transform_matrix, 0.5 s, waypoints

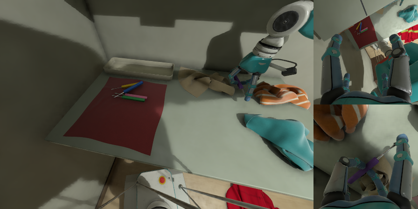R 434 -392 800, 0 0 -100, 25 97 0, 9, tips 0 -10 112, 85 0 117, 0 12 111, -85 0 118. L 418 32 1360, 0 0 -100, 0 -100 0, 126, tips 0 73 123, 73 0 123, 0 -73 123, -73 0 123. Base. Head -8 52. Camera 151 -10 1091, 61 -9 -79, -14 -99 0
right matrix: -0.968 0.252 -0.004 0.434 0.252 0.968 -0.002 -0.392 0.003 -0.002 -1.000 0.800; gripper: 0.009; thumb: 0.000 -0.010 0.112; index: 0.085 0.000 0.117; middle: 0.000 0.012 0.111; ring: -0.085 0.000 0.118
left matrix: 1.000 0.000 -0.004 0.418 0.000 -1.000 0.001 0.032 -0.004 -0.001 -1.000 1.360; gripper: 0.126; thumb: 0.000 0.073 0.123; index: 0.073 0.000 0.123; middle: 0.000 -0.073 0.123; ring: -0.073 0.000 0.123
base: 0.000 0.000 0.000
head: -0.140 0.908

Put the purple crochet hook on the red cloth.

right matrix: -0.924 0.382 -0.003 0.363 0.382 0.924 -0.003 -0.354 0.001 -0.004 -1.000 0.822; gripper: 0.000; thumb: 0.000 -0.007 0.109; index: 0.084 0.000 0.118; middle: 0.000 0.006 0.108; ring: -0.089 0.000 0.114
left matrix: 1.000 0.000 -0.004 0.417 0.000 -1.000 0.001 0.032 -0.004 -0.001 -1.000 1.360
